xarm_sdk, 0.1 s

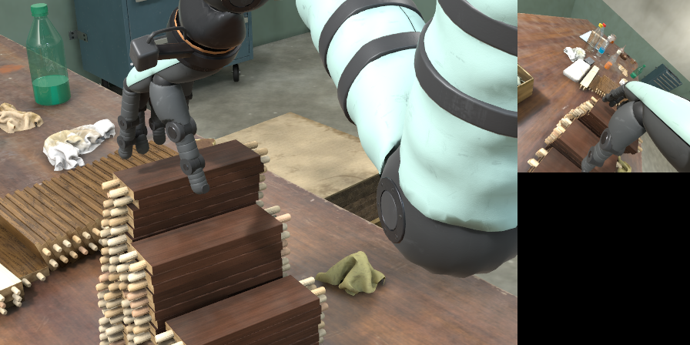R 483 -54 285, 0 0 -100, 100 0 0, 96, tips 15 -12 123, 26 105 124, 5 106 125, -16 106 122, -40 102 103. Base. Camera -182 339 638, 72 -55 -43, -62 -78 -4
arm.set_servo_cartesian([482.9, -53.5, 285.4, 179.9, 0.0, 90.0])
arm.set_gripper_position(850)
arm.move_thumb(15.0, -12.0, 123.1)
arm.move_index(25.9, 105.4, 124.4)
arm.move_middle(5.0, 106.3, 125.3)
arm.move_ring(-16.1, 106.2, 121.8)
arm.move_little(-39.7, 102.0, 103.2)
base.move(0.0, 0.0, 0.0)

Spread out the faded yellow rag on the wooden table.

arm.set_servo_cartesian([482.8, -53.9, 285.5, 179.9, 0.0, 89.9])
base.move(-3.8, -11.6, 1.1)
